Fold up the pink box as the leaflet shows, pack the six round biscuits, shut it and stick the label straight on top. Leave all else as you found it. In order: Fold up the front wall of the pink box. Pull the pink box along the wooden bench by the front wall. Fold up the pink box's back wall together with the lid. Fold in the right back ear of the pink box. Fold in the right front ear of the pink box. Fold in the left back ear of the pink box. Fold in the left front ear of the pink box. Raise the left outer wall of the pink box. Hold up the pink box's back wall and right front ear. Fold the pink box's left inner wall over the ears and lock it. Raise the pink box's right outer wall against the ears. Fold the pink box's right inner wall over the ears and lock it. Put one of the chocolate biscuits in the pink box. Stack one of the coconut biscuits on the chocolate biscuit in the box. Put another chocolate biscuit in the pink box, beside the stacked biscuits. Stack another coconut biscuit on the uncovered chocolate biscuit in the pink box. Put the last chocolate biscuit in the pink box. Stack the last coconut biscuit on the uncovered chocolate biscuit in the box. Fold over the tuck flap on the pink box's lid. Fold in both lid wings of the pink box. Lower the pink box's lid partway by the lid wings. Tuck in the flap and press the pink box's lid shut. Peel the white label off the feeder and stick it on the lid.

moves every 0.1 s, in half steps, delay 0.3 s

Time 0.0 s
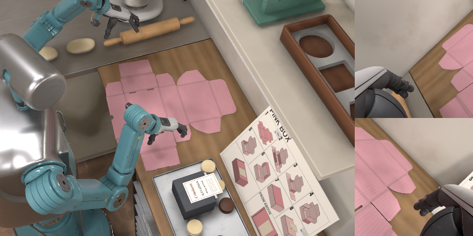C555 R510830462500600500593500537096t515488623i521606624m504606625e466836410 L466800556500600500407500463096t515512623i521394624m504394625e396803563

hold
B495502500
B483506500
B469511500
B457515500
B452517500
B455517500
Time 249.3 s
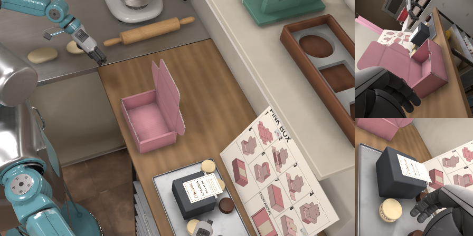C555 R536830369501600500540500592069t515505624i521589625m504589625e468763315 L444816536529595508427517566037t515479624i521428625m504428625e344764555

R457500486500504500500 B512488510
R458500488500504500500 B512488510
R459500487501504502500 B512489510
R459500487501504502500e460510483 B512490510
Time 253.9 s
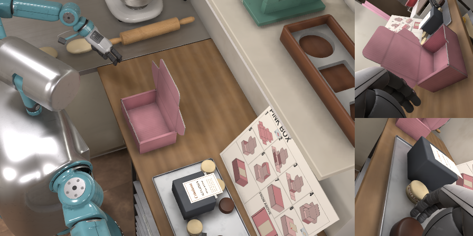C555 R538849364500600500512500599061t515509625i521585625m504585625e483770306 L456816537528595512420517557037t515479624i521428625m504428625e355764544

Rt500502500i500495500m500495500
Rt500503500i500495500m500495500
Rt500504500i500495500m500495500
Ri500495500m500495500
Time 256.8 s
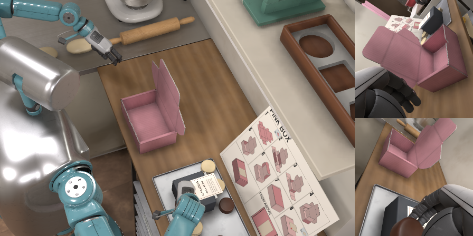C555 R522818400501600500511500599045t515515624i521575625m504575625e495763312 L456816537528595512420517557037t515479624i521428625m504428625e355764544

R458490597e586478586
R460494597
R461496596
R460498597
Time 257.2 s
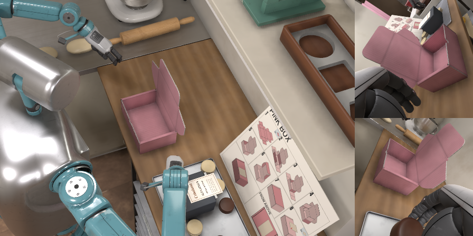C555 R513816420501600500511500599045t515515624i521575625m504575625e513760327 L456816537528595512420517557037t515479624i521428625m504428625e355764544

R462498598e553486621
R462500598
R462502598
R460504598
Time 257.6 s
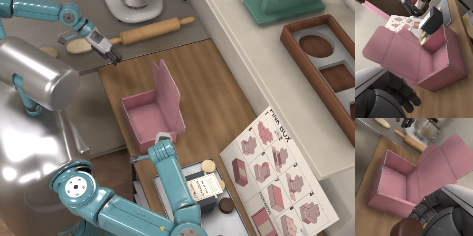C555 R504815441501600500511500599045t515515624i521575625m504575625e527756351 L456816537528595512420517557037t515479624i521428625m504428625e355763544

R460506598e508502621
R462508598
R461512596
R463518595
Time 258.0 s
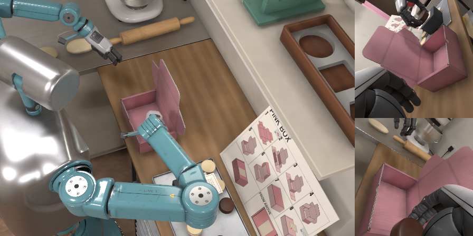C555 R496816461500600500511500599045t515515624i521575625m504575625e531756378 L456816537528595512420517557037t515479624i521428625m504428625e355763544

R464526592e474518599
R469544584
R475558568
R487564539
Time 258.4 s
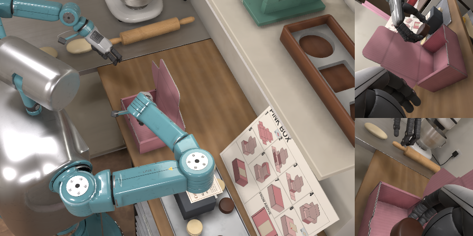C555 R488819481500600500511500599045t515515624i521575625m504575625e527759401 L456816537528595512420517557037t515479624i521428625m504428625e355763544

R497560512
R502558499
R502558499e496532502
R500558500
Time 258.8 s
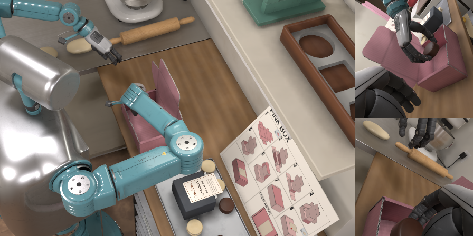C555 R483830493500600500511500599045t515516624i521575625m504575625e522768410 L456816537528595512420517557037t515479624i521428625m504428625e355763544

R502554499
R502542499
R500528500
R500516500
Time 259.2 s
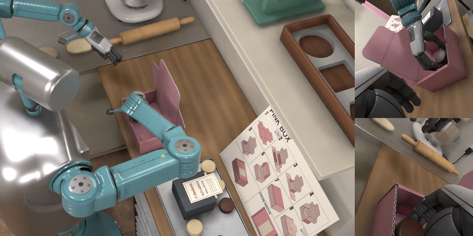C555 R483842493501600500511500599045t515516624i521575625m504575625e521775411 L456816537528595512420517557037t515479624i521428625m504428625e355764544

R500510500
hold
hold
hold
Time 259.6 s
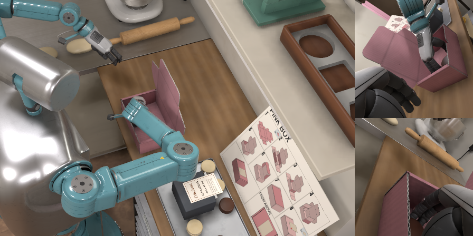C555 R483848493501600500511500599045t515516624i521575625m504575625e520778411 L456816537528595512420517557037t515479624i521428625m504428625e355764544

R500502500t500506500i500496500m500498500
Rt499500500i500499500m500499500
Rt500499500i500501500m500501500
Rt500499500i500502500m500502500
Rt500498500i500503500m500503500
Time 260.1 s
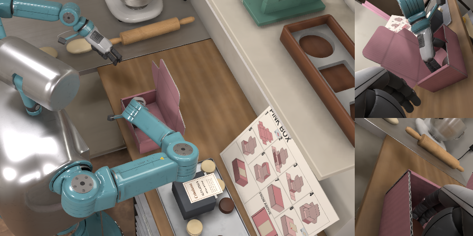C555 R483848493501600500511500599045t515515625i521575626m504576625e520778411 L456816537528595512420517557037t515479624i521428625m504428625e355764544

Rt500497500i500503500m500503500
Rt500494500i500507500m500507500
Rt501496500
Ri500505500
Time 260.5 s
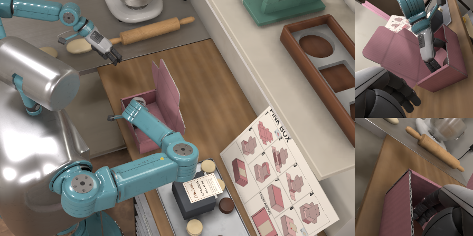C555 R483848493501600500511500599050t514513625i521578626m504578625e520778411 L456816537528595512420517557037t515479624i521428625m504428625e355764544

hold
hold
R499478498
R499454498
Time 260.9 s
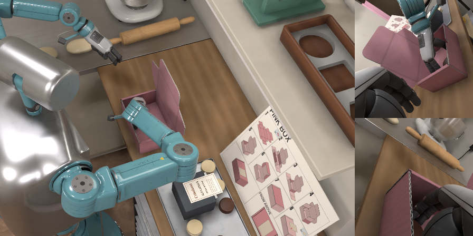C555 R483848493501600500511500599061t515509625i521584626m504584625e520778411 L456816537528595512420517557037t515479624i521428625m504428625e355764544

R500442500e509458500
R500448500
R500466500
hold
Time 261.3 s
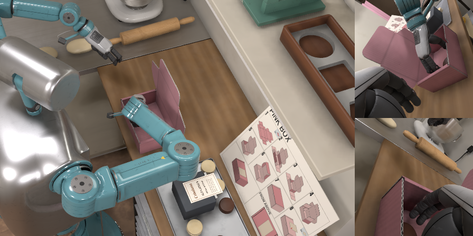C555 R483841493501600501511499599061t515509625i521584626m504584625e522774410 L456816537528595512420517557037t515479624i521428625m504428625e355764544

hold
hold
R508464483t500497500i500504500m500504500
R518430466
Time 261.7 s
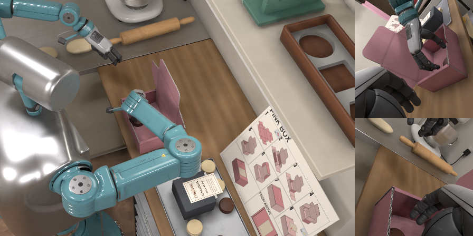C555 R483836493501600500511500599061t515509625i521584626m504584625e522771410 L456816537528595512420517557037t515479624i521428625m504428625e355764544

R532426444e530444439
R539446426
R546462416
R552474414
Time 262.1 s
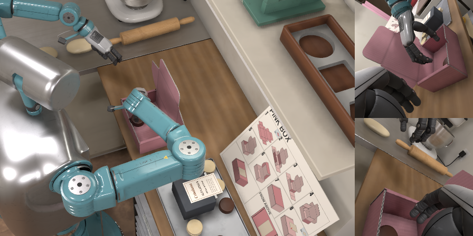C555 R488825484501600501511499599067t515506625i521588626m504588625e526763403 L456816537528595512420517557037t515479624i521428625m504428625e355764544

R553482411e512478390
R554488409
R554492410
R554496410
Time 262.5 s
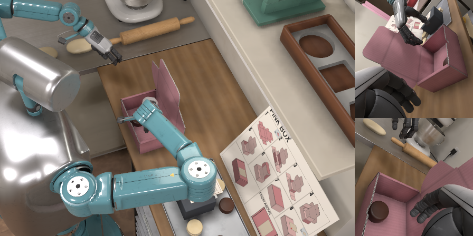C555 R497820469501600501511499599067t515506625i521588626m504588625e531758382 L456816537528595512420517557037t515479624i521428625m504428625e355764544

R554496410
R554498410498506501500
R553500411498516501500
R553500411498526501500e456502406
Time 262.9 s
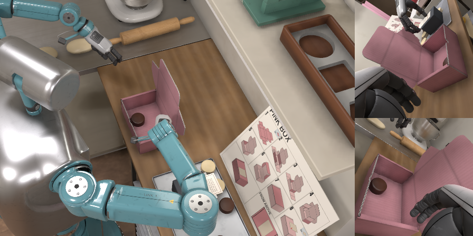C555 R509818450501600501511499599067t515506625i521588626m504588625e528757357 L456816537528595511420517557037t515479624i521428625m504428625e355763544

R553500411498532501500
R552500409500534500500
R551502407499532498500
R552504405497532499500
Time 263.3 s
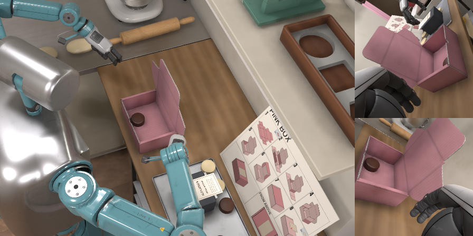C555 R520818431500600501527499596067t515506625i521588626m504588625e519758336 L456816537528595511420517557037t515479624i521428625m504428625e355763544

R548506406498532501500
R546510407500532500500
R541516405500534500500
R535526406500534500500e428518455
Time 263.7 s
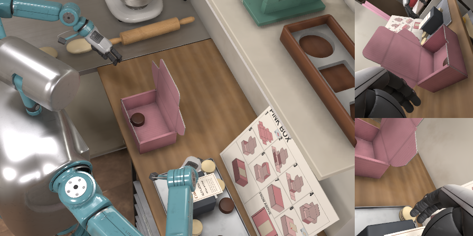C555 R531819412500600500549500587067t515506625i521588626m504588625e505762319 L456816537528595512420517557037t515479624i521428625m504428625e355763544

R520546417498532501500
R506566434498532501500
R494586461497532499500
R485594487499530498500
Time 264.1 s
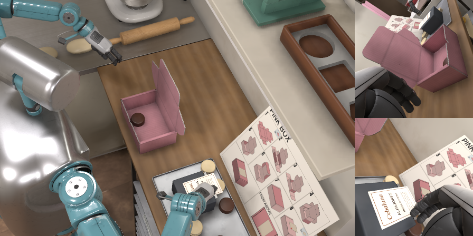C555 R538826391500600500570500571067t515506625i521588626m504588625e491765309 L456816537528595512420517557037t515479624i521428625m504428625e355764544

R486578504500518500500
R492554508500508500500
R498538505
R499530503
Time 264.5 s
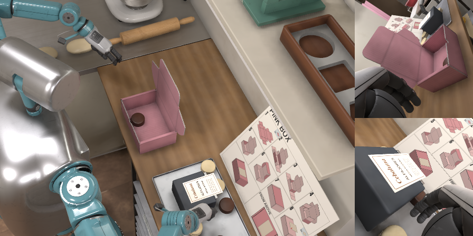C555 R536842388500600500581500559067t515506625i521588626m504588625e492766310 L456816537528595512420517557037t515479624i521428625m504428625e355764544

R500518500
hold
hold
hold
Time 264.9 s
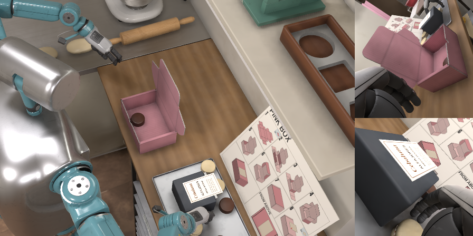C555 R535849389500600500582500558067t515506625i521588626m504588625e496766313 L456816537528595512420517557037t515479624i521428625m504428625e355764544

Rt500504500i500496500m500495500
hold
Ri500496500m500495500
Rt500503500i500495500m500495500
Rt500503500m500495500
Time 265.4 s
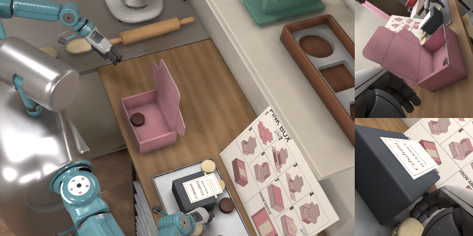C555 R535849389500600500582500558062t515508625i521586626m504585625e496766313 L456816537528595512420517557037t515479624i521428625m504428625e355764544

Rt500503500i500495500m500495500
Rt500503500i500495500m500495500
Rt500504500i500495500m500495500
Ri500495500m500495500
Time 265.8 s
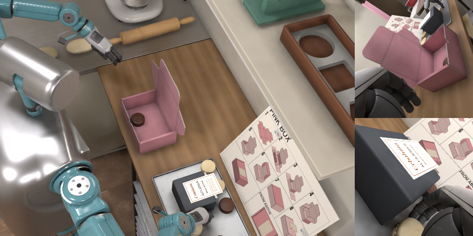C555 R535849389500600500582500558053t515511625i521581626m504579625e496766313 L456816537528595512420517557037t515479624i521428625m504428625e355764544

Rt500499500i500495500m500500499
Ri500494500m500501500
Rt500504499i500498499m500498499
Rt500510499i500497499m500496500
